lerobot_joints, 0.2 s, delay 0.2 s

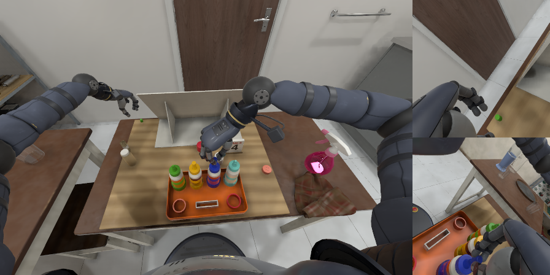R joints 86 46 -84 122 110 -63 -35, 366 -57 190, 0 0 -100, -29 96 0, 5, tips 15 36 124, 24 54 126, 6 56 125, -10 43 56, -22 42 51. L joints 78 42 -80 60 88 -50 -10, 712 300 111, 0 0 -100, -90 43 0, 34, tips 15 -22 125, 23 -71 125, 6 -71 125, -10 -40 66, -22 -39 60. Torso joints 628. Base. Camera 127 -7 585, 63 -6 -77, -9 -100 0
{"right_j1.pos": 86.3, "right_j2.pos": 45.7, "right_j3.pos": -84.4, "right_j4.pos": 121.6, "right_j5.pos": 109.6, "right_j6.pos": -62.6, "right_j7.pos": -35.5, "right_grip.pos": 5, "right_thumb_x.pos": 14.9, "right_thumb_y.pos": 35.6, "right_thumb_z.pos": 124.2, "right_index_x.pos": 23.6, "right_index_y.pos": 54.5, "right_index_z.pos": 125.7, "right_middle_x.pos": 5.7, "right_middle_y.pos": 55.8, "right_middle_z.pos": 125.3, "right_ring_x.pos": -9.9, "right_ring_y.pos": 42.9, "right_ring_z.pos": 56.2, "right_little_x.pos": -21.7, "right_little_y.pos": 41.6, "right_little_z.pos": 51.2, "left_j1.pos": 77.7, "left_j2.pos": 42.2, "left_j3.pos": -80.2, "left_j4.pos": 60.2, "left_j5.pos": 87.7, "left_j6.pos": -50.0, "left_j7.pos": -10.3, "left_grip.pos": 35, "left_thumb_x.pos": 15.2, "left_thumb_y.pos": -22.2, "left_thumb_z.pos": 124.5, "left_index_x.pos": 23.3, "left_index_y.pos": -71.4, "left_index_z.pos": 125.3, "left_middle_x.pos": 6.1, "left_middle_y.pos": -71.0, "left_middle_z.pos": 124.7, "left_ring_x.pos": -9.7, "left_ring_y.pos": -40.1, "left_ring_z.pos": 65.9, "left_little_x.pos": -21.6, "left_little_y.pos": -39.3, "left_little_z.pos": 59.9, "t1.pos": 628.2, "forward.pos": 0.0, "left.pos": 0.0, "turn_left.pos": 0.0}

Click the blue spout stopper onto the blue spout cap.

{"right_j1.pos": 85.7, "right_j2.pos": 45.7, "right_j3.pos": -84.7, "right_j4.pos": 121.7, "right_j5.pos": 109.0, "right_j6.pos": -62.2, "right_j7.pos": -35.5, "right_grip.pos": 0, "right_thumb_x.pos": 17.1, "right_thumb_y.pos": 46.1, "right_thumb_z.pos": 121.1, "right_index_x.pos": 22.3, "right_index_y.pos": 48.3, "right_index_z.pos": 123.4, "right_middle_x.pos": 5.6, "right_middle_y.pos": 51.1, "right_middle_z.pos": 122.8, "right_ring_x.pos": -10.0, "right_ring_y.pos": 43.2, "right_ring_z.pos": 56.1, "right_little_x.pos": -21.4, "right_little_y.pos": 41.5, "right_little_z.pos": 51.2, "left_j1.pos": 77.7, "left_j2.pos": 42.2, "left_j3.pos": -80.2, "left_j4.pos": 60.2, "left_j5.pos": 87.7, "left_j6.pos": -50.0, "left_j7.pos": -10.3, "left_grip.pos": 36, "left_thumb_x.pos": 15.3, "left_thumb_y.pos": -22.0, "left_thumb_z.pos": 124.6, "left_index_x.pos": 23.5, "left_index_y.pos": -71.6, "left_index_z.pos": 125.2, "left_middle_x.pos": 6.2, "left_middle_y.pos": -70.9, "left_middle_z.pos": 125.1, "left_ring_x.pos": -9.7, "left_ring_y.pos": -40.1, "left_ring_z.pos": 65.8, "left_little_x.pos": -21.0, "left_little_y.pos": -39.3, "left_little_z.pos": 59.5, "t1.pos": 628.1, "forward.pos": 0.0, "left.pos": 0.0, "turn_left.pos": 0.0}
